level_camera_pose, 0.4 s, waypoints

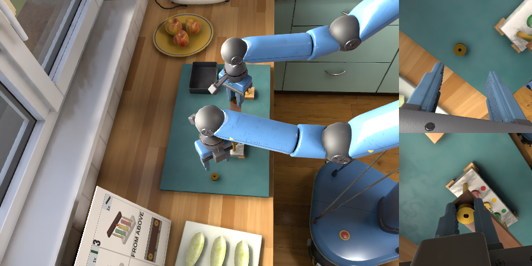R 20 927 697, 0 100 1, 79 0 -62, 24. L -53 932 472, 0 100 0, 90 0 43, 56. Camera 1066, -9 85 52, 99 11 0
R505732424500600501579500438024 L487733368500600500590500543056

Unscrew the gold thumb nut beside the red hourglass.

R505732424500600500600500505000
